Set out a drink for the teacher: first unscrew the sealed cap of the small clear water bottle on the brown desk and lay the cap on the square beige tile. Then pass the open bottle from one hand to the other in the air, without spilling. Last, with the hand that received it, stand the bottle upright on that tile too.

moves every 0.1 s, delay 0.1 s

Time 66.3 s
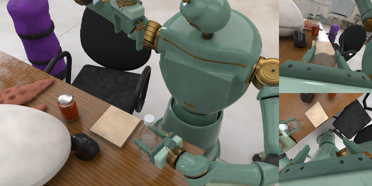C547 R491612413500600502443498582110e451593462 L503672362429517568569500572063e611677334

R502501490500525500500
R502501490500526500500e502498493
R502501489500528500500
R503502489500530501500
R503502488499532501500e503499491
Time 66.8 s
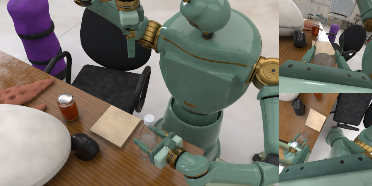C547 R492613407501600502496498600110e452592456 L503672362429517568569500572063e611677334

R502502487499533500500
R502502487500534500500e504498490
R503503486500536501500
R504503486500537501500e504498489
R504504485499538500500
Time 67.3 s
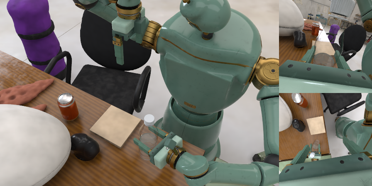C547 R493615400501600502553498585110e454591452 L503672362429517568569500572063e611677334

R504504485499538500500e504500488
R504505485500539501500
R504505485500540501500e505499488
R504505484499540501500
R505505485499541501500e505501487
